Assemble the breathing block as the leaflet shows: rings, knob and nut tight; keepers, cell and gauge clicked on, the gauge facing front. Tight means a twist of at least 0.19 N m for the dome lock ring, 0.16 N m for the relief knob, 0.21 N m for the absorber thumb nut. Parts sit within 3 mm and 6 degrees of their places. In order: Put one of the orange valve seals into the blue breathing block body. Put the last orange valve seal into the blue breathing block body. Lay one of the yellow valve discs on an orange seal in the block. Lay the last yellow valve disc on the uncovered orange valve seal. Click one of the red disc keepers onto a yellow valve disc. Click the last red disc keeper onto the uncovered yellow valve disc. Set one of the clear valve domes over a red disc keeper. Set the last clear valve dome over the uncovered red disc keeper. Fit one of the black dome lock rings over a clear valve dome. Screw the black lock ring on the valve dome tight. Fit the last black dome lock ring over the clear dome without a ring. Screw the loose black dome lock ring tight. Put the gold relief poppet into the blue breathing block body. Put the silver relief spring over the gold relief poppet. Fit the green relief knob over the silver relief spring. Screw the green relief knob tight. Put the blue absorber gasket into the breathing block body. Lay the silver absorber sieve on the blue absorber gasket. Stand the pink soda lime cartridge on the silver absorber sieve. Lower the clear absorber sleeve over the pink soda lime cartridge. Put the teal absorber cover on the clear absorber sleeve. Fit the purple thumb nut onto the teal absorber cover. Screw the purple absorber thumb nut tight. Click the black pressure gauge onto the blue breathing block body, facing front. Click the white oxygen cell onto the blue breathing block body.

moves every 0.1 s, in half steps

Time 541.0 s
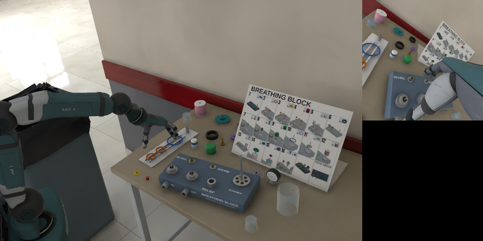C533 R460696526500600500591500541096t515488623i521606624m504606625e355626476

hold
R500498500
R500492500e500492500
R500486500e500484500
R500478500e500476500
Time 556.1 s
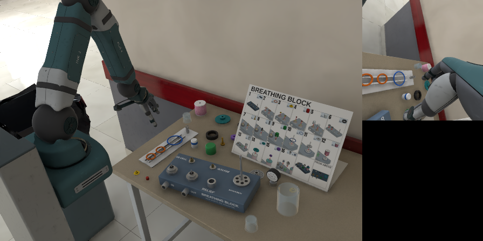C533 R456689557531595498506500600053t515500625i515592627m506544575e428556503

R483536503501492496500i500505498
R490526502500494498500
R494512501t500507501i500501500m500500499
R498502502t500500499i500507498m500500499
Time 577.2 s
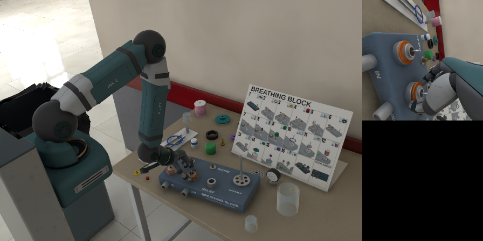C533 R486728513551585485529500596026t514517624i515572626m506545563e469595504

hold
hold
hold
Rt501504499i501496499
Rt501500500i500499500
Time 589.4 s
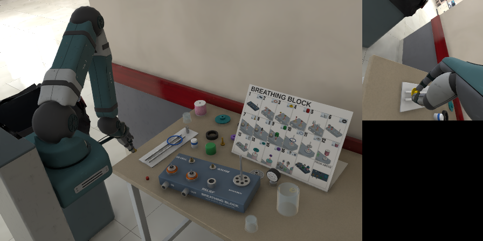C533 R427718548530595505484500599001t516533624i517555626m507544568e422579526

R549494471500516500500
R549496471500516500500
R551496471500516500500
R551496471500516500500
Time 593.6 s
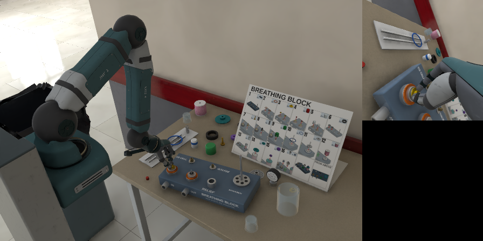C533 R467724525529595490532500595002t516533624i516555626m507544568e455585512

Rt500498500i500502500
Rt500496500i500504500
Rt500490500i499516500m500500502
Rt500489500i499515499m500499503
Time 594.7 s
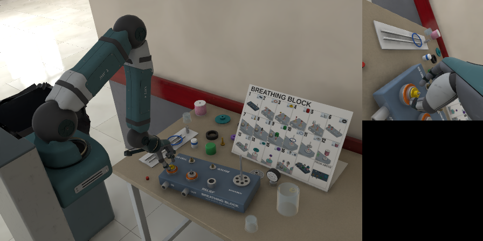C533 R467724525529595490532500595019t516523624i515571625m507544574e455585512

hold
hold
R502484500
R502466500
R509448497500504500500
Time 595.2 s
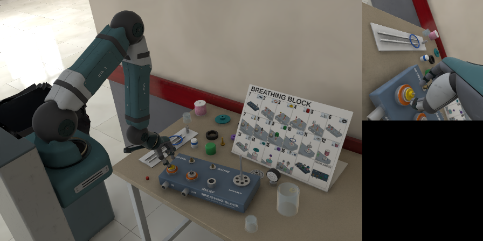C533 R467720525529595490532500595019t515523624i515570625m507544574e454581511

R521440495500508502500
R539442494502514502500
R554452490501518504500
R564460490501520504500
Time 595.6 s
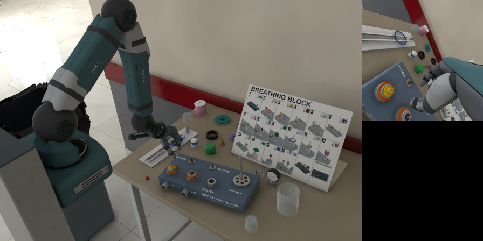C533 R476707524525596488542500591019t515523624i515570625m507544574e452569502

R569464488501520504500
R571464489501520504500
R571464489503520505500
R571466487503520505500
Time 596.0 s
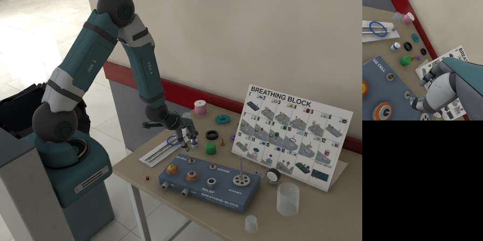C533 R490700522520597486555500583019t515523624i515570625m507544574e453562493

R571468485503520505500
R571468485504518503500
R571470483502518502500
R572478479502518502500
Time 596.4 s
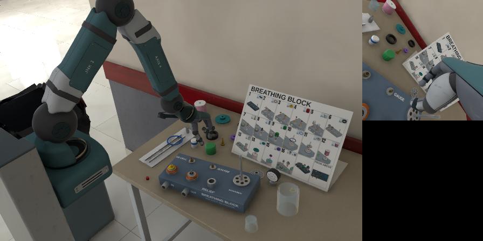C533 R505693519516598486566500575019t515523624i515570625m507544574e454559486

R575486475502518502500
R573492473502516500500
R571496471502516500500
R570498468502516500500
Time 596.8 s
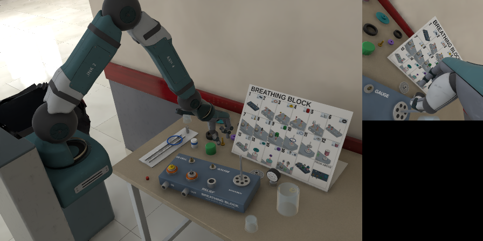C533 R520692514512598486575500566019t515523624i515570625m507544574e458561482

R570500468502514500500
R572500469502514500500
R572500469502514500500
R574500469502512500500
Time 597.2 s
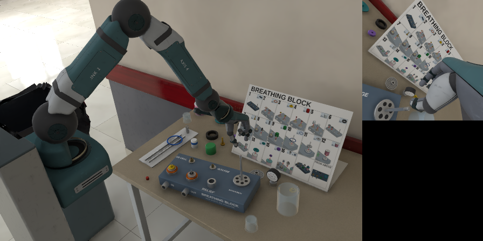C533 R535692508510598486582500558019t515523624i515570625m507544574e464565478

R572500469502512500500
R570500468502512500500
R567500470502512500500
R563500471502510500500
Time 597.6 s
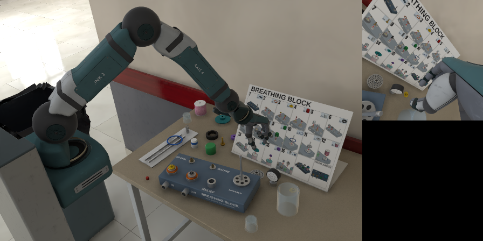C533 R550692503508599486586500550019t515523624i515570625m507544574e470570475

R554498476500508500500
R541498482500506500500
R528498488500504498500
R515500492
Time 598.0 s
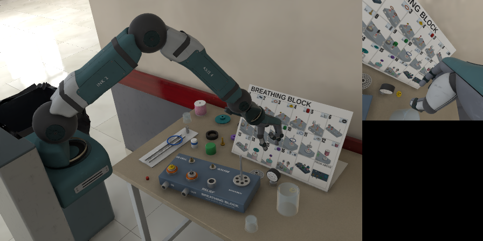C533 R558692499507599486588500547019t515523624i515570625m507544574e473574473

R505500497500502500500
hold
hold
R506508499
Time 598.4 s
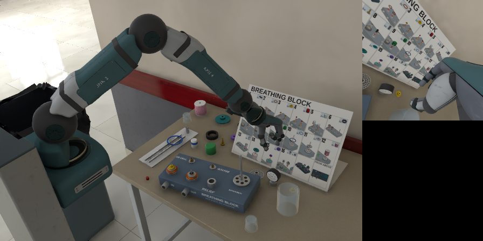C533 R559692499507599486589501547019t515523624i515570625m507544574e474575473

R514520498
R525532496500502500500
R531540497
R533544497500502498500
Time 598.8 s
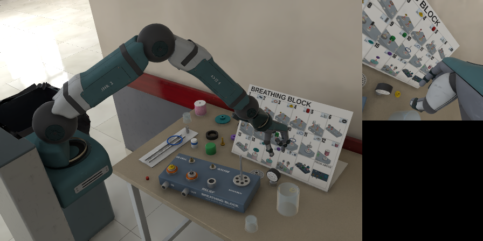C533 R564700499506599486589501546019t515523624i515570625m507544574e478581474

R533544497500502498500
R533542495
R533544495500502500500
R531544495
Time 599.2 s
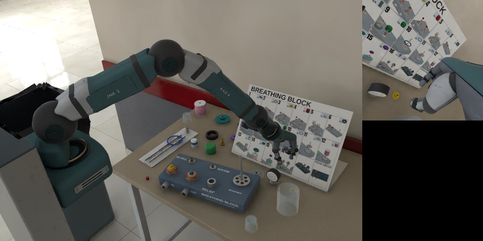C533 R571709498506599486590501544019t515523624i515570625m507544574e483593474

R529546496500502498500
R527548496
R523550497
R516552498
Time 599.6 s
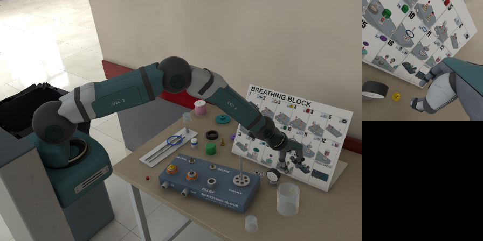C533 R577720497506599486590500544019t515523624i515570625m507544574e486605474

R510554500500502500500
R506554499
R502554498
R500548500500500498500
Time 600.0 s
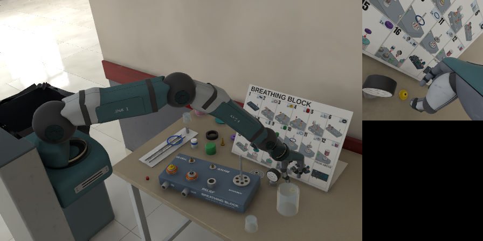C533 R578731497506599486590501543019t515523624i515570625m507544574e487617474

R500540500
R500530500
R500522500
R500512500
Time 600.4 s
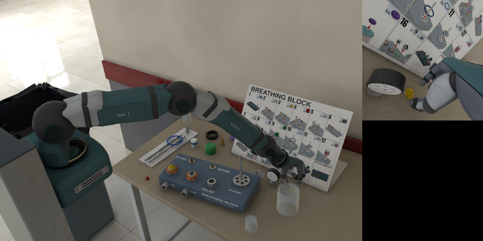C533 R578737497506599486590500543019t515523624i515570625m507544574e488624474

hold
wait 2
R500502500
R500506502
R500508502
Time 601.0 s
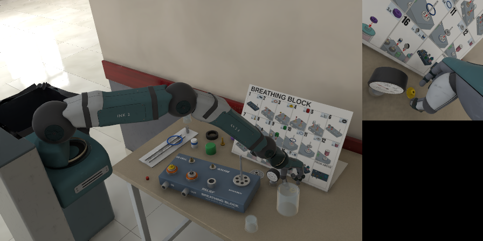C533 R578738497506599486590500543019t515523624i515570625m507544574e487625474

R502510502
R502512502
R500512502
R500510502
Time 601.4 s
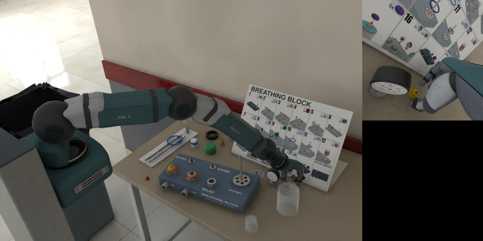C533 R578740498506599486590500543019t515523624i515570625m507544574e487628474

R500508500
R500506500
R500506502
R500504502
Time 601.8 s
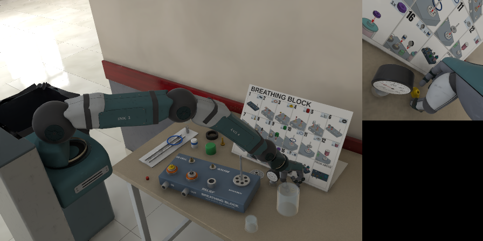C533 R578742498506599486590500543019t515523624i515570625m507544574e487630474

hold
hold
R502500498t500502500i500499500
R503500496t500505499i500495499m500500498
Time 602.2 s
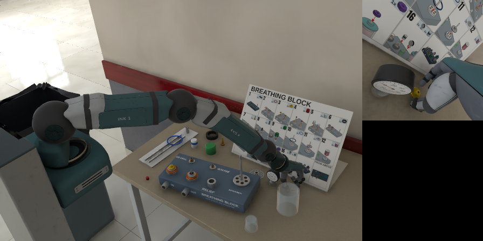C533 R578742498506599486590500543019t515523624i515570625m507544574e487630474

Rt500504500i500496500m499500500
Rt500504500i500496500
Rm500500501
Rt500503500i500497500
Rt500503500i500496500
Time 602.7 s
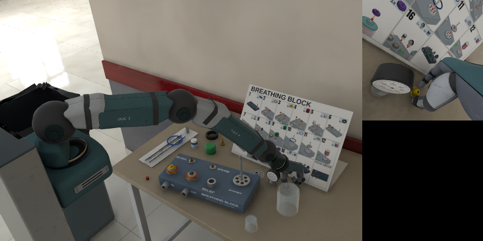C533 R578742498506599486590500543011t515528624i516565625m506544574e487630474

Rt500504500
Ri500496500
Rt500503500i500496500
Rt500503500i500496500
